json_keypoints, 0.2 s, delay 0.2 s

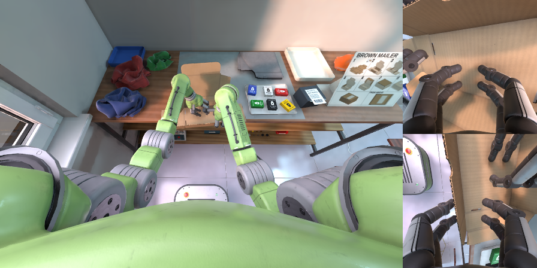R 511 -94 63, 21 2 -98, 98 6 21, 48, tips 18 -33 146, 18 31 147, -18 31 146, -18 -33 147. L 586 -9 26, 1 -42 -91, -1 91 -42, 29, tips 18 22 146, 18 -23 147, -18 -23 147, -18 23 146. Base. Head 0 64. Camera 93 0 726, 44 0 -90, 0 -100 0
{"right": {"points": [486.1, -95.8, 180.4, 477.9, -96.1, 56.0, 544.2, -91.9, 70.2], "thumb": [18.4, -33.1, 146.4], "index": [18.4, 30.9, 146.6], "middle": [-18.4, 30.5, 146.3], "ring": [-18.4, -32.6, 146.6]}, "left": {"points": [585.2, 41.5, 134.6, 586.0, 13.7, 15.4, 586.4, -30.8, 35.8], "thumb": [18.5, 21.8, 146.0], "index": [18.4, -23.1, 146.6], "middle": [-18.4, -22.9, 146.6], "ring": [-18.4, 23.5, 146.3]}, "base": [0.0, 0.0, 0.000], "head": [0.001, 1.116]}

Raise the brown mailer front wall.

{"right": {"points": [464.6, -101.4, 202.6, 461.6, -101.4, 79.4, 516.3, -97.9, 90.8], "thumb": [18.4, -28.4, 146.5], "index": [18.4, 28.0, 146.8], "middle": [-18.4, 28.2, 146.5], "ring": [-18.4, -28.1, 147.0]}, "left": {"points": [582.4, 41.8, 124.0, 583.0, 19.2, 2.2, 583.6, -36.7, 28.2], "thumb": [18.4, 34.6, 149.1], "index": [18.4, -23.2, 146.6], "middle": [-18.4, -23.2, 146.6], "ring": [-18.4, 25.8, 146.7]}, "base": [-0.3, 0.0, 0.000]}
